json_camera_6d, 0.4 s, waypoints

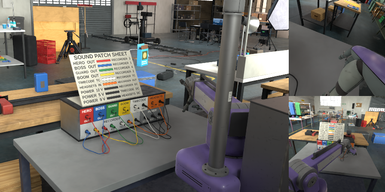R 273 78 1838, -32 82 48, 80 -4 60, 65, tips 15 -10 122, 16 103 119, 6 36 86, -8 32 78, -18 32 70. Base. Camera 751, 4 -96 -28
{"arm": {"position": [0.273, 0.078, 1.838], "rotation": [-0.506, -0.576, 0.642, 0.801, -0.037, 0.598], "gripper": 0.065, "thumb": [0.015, -0.010, 0.122], "index": [0.016, 0.103, 0.119], "middle": [0.006, 0.036, 0.086], "ring": [-0.008, 0.032, 0.078], "little": [-0.018, 0.032, 0.070]}, "base": [0.000, 0.000, 0.000]}

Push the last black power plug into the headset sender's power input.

{"done": true}
